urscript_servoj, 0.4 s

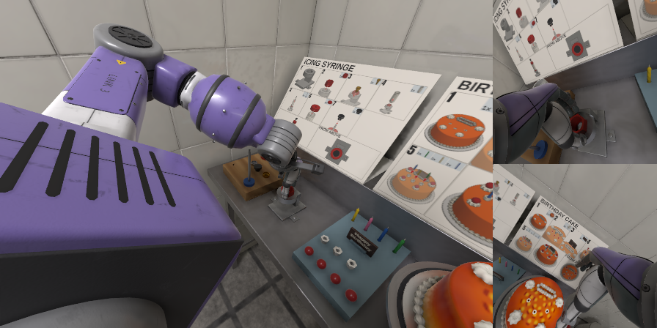R joints 140 33 -61 108 -100 112 -111, 477 -85 386, 0 0 -100, 100 0 0, 96, tips 15 -12 123, 21 106 124, 4 106 125, -13 107 122. L joints -5 112 18 127 52 -62 97, 469 353 85, -1 0 -100, -85 -52 1, 45, tips 15 -17 124, 24 -77 125, 7 -77 125, -10 -40 65. Torso joints 362. Base. Head 58 35. Camera 152 75 458, 43 69 -58, 85 -53 0
servoj([2.4357, 0.5763, -1.0688, 1.8808, -1.7473, 1.9499, -1.9398]) # right
rq_move(0) # right
set_thumb([0.015, -0.012, 0.123]) # right
set_index([0.021, 0.106, 0.124]) # right
set_middle([0.004, 0.106, 0.125]) # right
set_ring([-0.013, 0.107, 0.122]) # right
servoj([-0.0910, 1.9591, 0.3141, 2.2094, 0.9031, -1.0806, 1.6938]) # left
rq_move(135) # left
set_thumb([0.015, -0.017, 0.124]) # left
set_index([0.024, -0.077, 0.125]) # left
set_middle([0.007, -0.077, 0.125]) # left
set_ring([-0.010, -0.040, 0.065]) # left
set_torso([0.362])
set_base([0.000, 0.000, 0.0000])
set_head([1.0126, 0.6175])

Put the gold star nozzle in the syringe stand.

servoj([0.0007, 1.9550, 0.3156, 2.2147, 0.9916, -1.1167, 1.6249]) # left
set_middle([0.006, -0.077, 0.125]) # left
set_ring([-0.010, -0.040, 0.066]) # left
set_base([0.000, 0.000, 0.0002])
